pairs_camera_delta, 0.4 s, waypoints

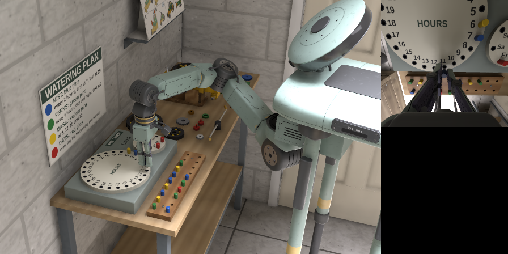R -144 107 1660, -1 86 51, 31 -48 82, 10. Base. Camera 1045, 2 -86 -51

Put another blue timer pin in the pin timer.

position x=+0 y=+7 z=+5 rotation rx=+0.0 ry=-0.2 rz=+0.4 grip=-10 | base forward=+0 left=+0 turn_left=+0.0
